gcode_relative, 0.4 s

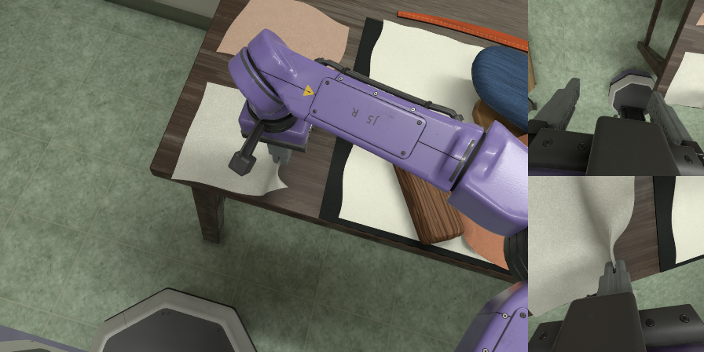R 471 -100 60, 1 -21 -98, -5 -98 21, 2. L 556 276 243, 0 0 -100, 0 -100 0, 94. Camera 198 -89 646, 36 1 -93, 27 -96 9

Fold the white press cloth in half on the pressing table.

T1 G91 G1 X-2.6 Y44.3 Z8.3 A-8.9 B0.2 C7.3 S1.6
